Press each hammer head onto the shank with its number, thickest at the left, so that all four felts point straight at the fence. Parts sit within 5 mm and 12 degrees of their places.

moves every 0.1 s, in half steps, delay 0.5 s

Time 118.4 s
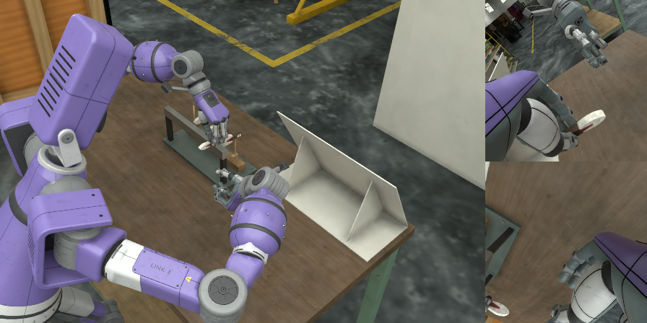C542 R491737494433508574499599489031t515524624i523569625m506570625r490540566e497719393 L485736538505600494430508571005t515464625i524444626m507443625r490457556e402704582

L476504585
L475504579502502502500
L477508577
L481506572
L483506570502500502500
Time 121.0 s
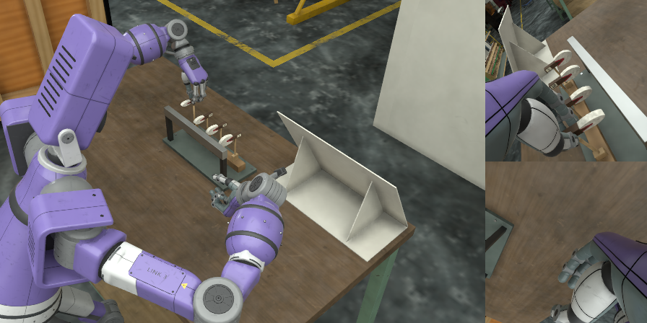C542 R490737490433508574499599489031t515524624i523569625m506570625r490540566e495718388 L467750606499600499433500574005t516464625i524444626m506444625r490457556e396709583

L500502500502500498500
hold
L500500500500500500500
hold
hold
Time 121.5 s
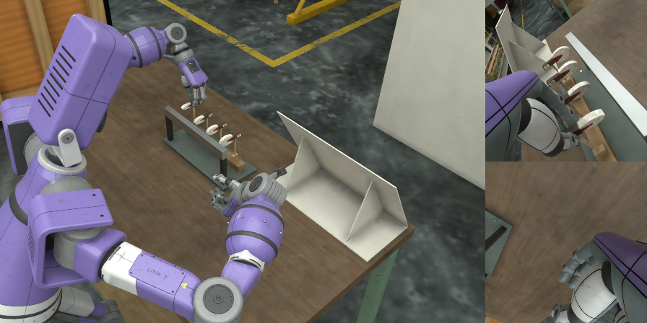C542 R490737490433508574499599489031t515524624i523569625m506570625r490540566e495718388 L467753606502600500433501574005t516464625i524444626m506444625r490457556e395711583

L500502500
L498502500
L498504500
L500504500
L500506500
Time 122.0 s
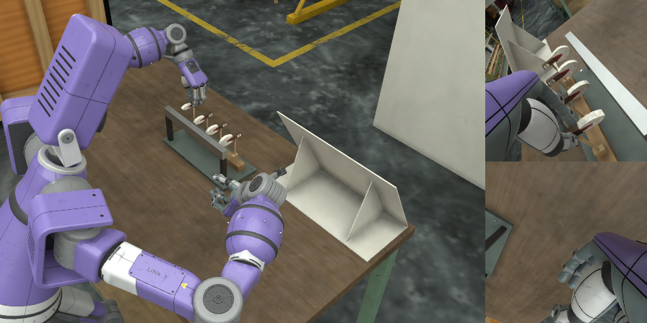C542 R490737490433508574499599489031t515524624i523569625m506570625r490540566e495718388 L467753606502600501433501574005t515464625i524444626m506443625r490457556e394711584

L500506500
L500506500
L500506502
L502506502
L502506502
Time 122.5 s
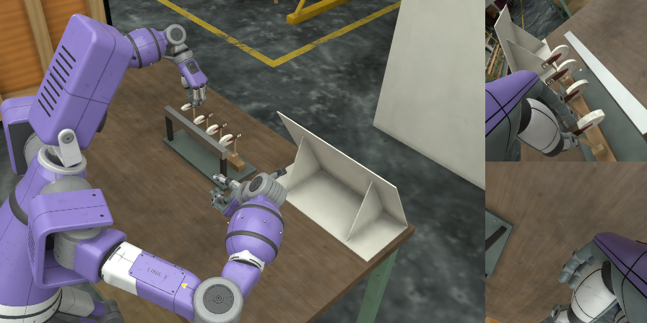C542 R490737490433508574499599489031t515524624i523569625m506570625r490540566e495718388 L467754606502600501433501574005t515464625i524444626m506443625r490457556e394711584

L500506502
hold
hold
L500508500502500498500
L500508500504500498500
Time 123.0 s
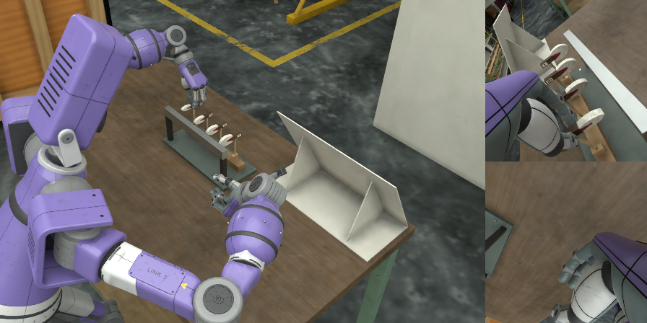C542 R490737490433508574499599489031t515524624i523569625m506570625r490540566e495718388 L467755606502600501433501574005t516464625i524444626m506443625r490457556e394711584

L500510500504500496500
L500512500504500496500
L498512500504500496500
L500512500504500498500
hold
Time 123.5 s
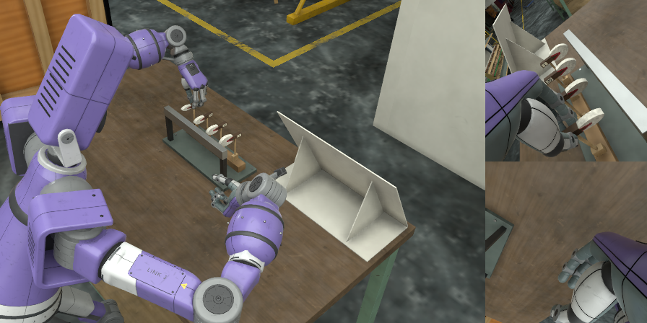C542 R490737490433508574499599489031t515524624i523569625m506570625r490540566e495718388 L467755606503600501433501574005t516464625i524444625m506444625r490457556e394712584

L500512502502500500500
hold
hold
L500514502
L500516502
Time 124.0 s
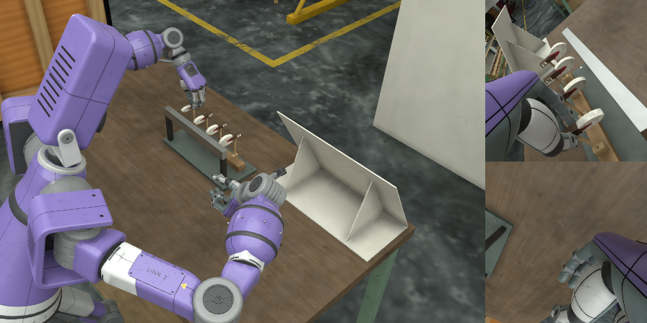C542 R490737490433508574499599489031t515524624i523569625m506570625r490540566e495718388 L467755606506600504433501574005t515464625i524444625m506444625r490457556e390712584

L500518502
L500520502t501479492m500508496
L500520502
L500518502
hold
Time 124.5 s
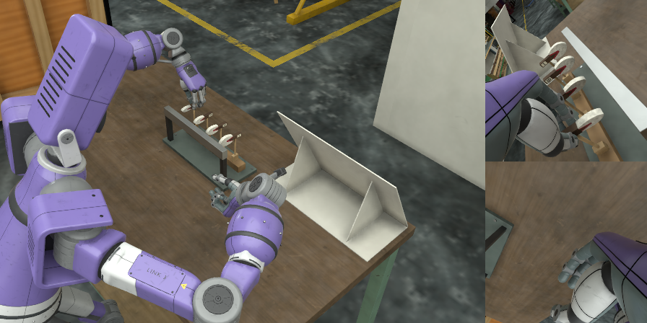C542 R490737490433508574499599489031t515524624i523569625m506570625r490540566e495718388 L467756606507600505433501574005t515464625i524444625m506444625r490457556e390712584

hold
L500512504e502496500
L500508504
L500504502
L500502502
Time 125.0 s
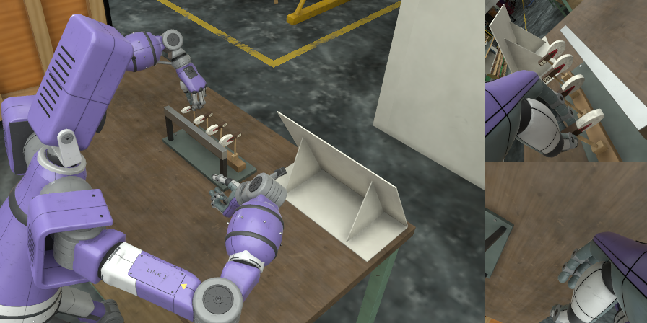C542 R490737490433508574499599489031t515524624i523569625m506570625r490540566e495718388 L467757606507600505433501574005t515464625i524445625m507444625r490457556e390713584

L500498502
L500496502
L500496502t503479492
hold
hold
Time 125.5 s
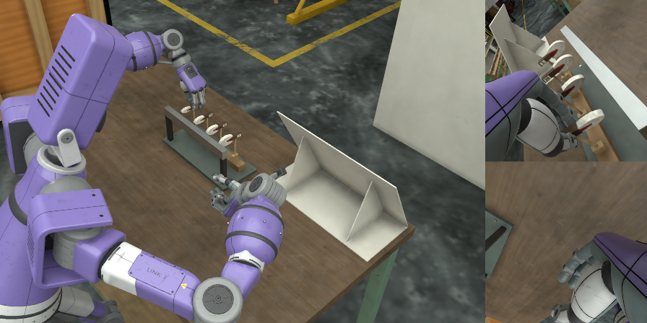C542 R490737490433508574499599489031t515524624i523569625m506570625r490540566e495718388 L467757606507600505433501574005t515464625i524445625m507443625r490457556e390712584

L500498502500498500500
L500500502500496500500
L500502502500494500500
L500502502500492498500
L500504502500492500500
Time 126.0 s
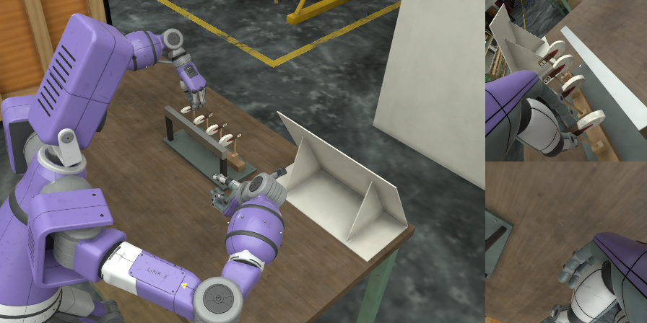C542 R490737490433508574499599489031t515524624i523569625m506570625r490540566e495718388 L467756606506600505433500574005t515464624i524444625m507443625r490457556e390712584

L500504500500494500500
hold
hold
Lt503484494i498509497m499507497
L500502502t501494498i499503499m500502499
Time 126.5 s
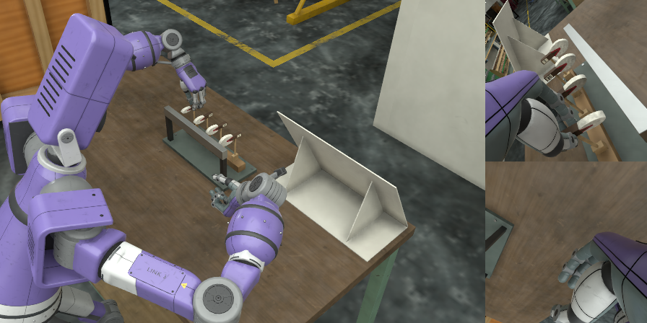C542 R490737490433508574499599489031t515524624i523569625m506570625r490540566e495718388 L467756606507600505430501571005t515464624i524444625m507443625r490457556e389712584

Lt500501500i500499500m500499500
L500498500t500501500i500499500m500499500
L500490500t500502500i500498500m500498500
L500476500t500502500i500498500m500498500
L502456500t500505500i500494500m500495500r500501502
L502442500t500510500i500489500m500490500r500501505
L500432498t500511500i500488500m500490500r500501505
L495424494r500501505
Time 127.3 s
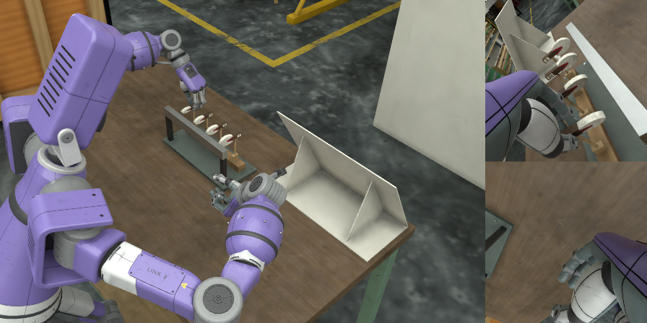C542 R490737490433508574499599489031t515524624i523569625m506570625r490540566e495718388 L467756606506600505428501570009t515466625i524443626m507441625r490457556e388712584

L493428493t500504500i499496500m499497500r500501505
L491440493r500501504e496474500
Re500500500 L493458495r500501503
L496472496r500501502e498488500
Re498492500 L500482498
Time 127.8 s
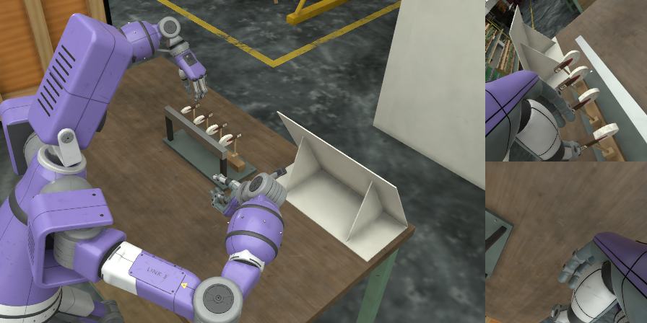C542 R490737490433508574499599489031t515524624i523569625m506570625r490540566e495718388 L467743606506600505428501570030t515476625i524431626m507430625r490458560e389708584

Le502506500
Re498488500
Le502514500
hold
hold
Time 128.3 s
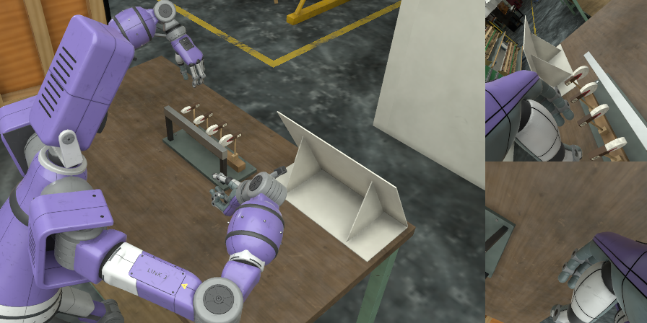C542 R490737490433508574499599489031t515524624i523569625m506570625r490540566e495719388 L465731604506600506428501570035t514478625i523428626m506429625r490460566e388702584

L500498500
hold
hold
hold
hold
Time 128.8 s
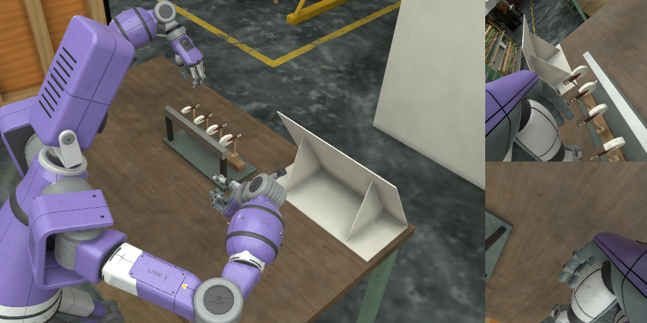C542 R490737490433508574499599489031t515524624i523569625m506570625r490540566e495719388 L465731604506600505428501570035t514478625i523428626m506429625r490460566e389703584

hold
hold
hold
hold
hold
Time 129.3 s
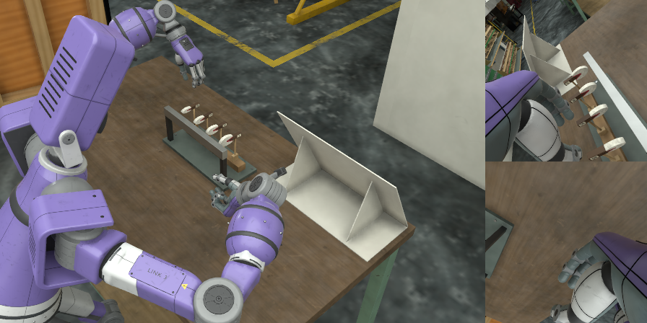C542 R490737490433508574499599489031t515524624i523569625m506570625r490540566e495719388 L465731604506600505428501570035t514478625i523428626m506429625r490460566e388703584

hold
hold
hold
hold
hold
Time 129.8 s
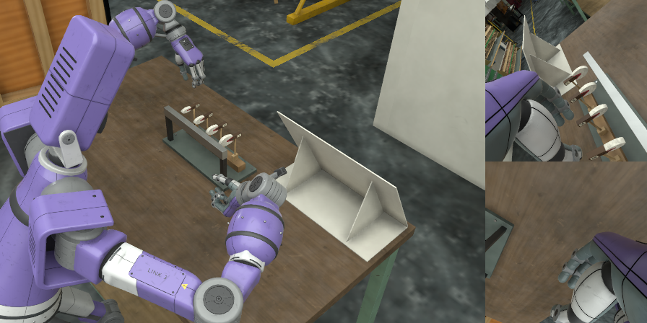C542 R490737490433508574499599489031t515524624i523569625m506570625r490540566e495719388 L465731604506600505428501570035t514478625i523428626m506429625r490460566e388703584

done
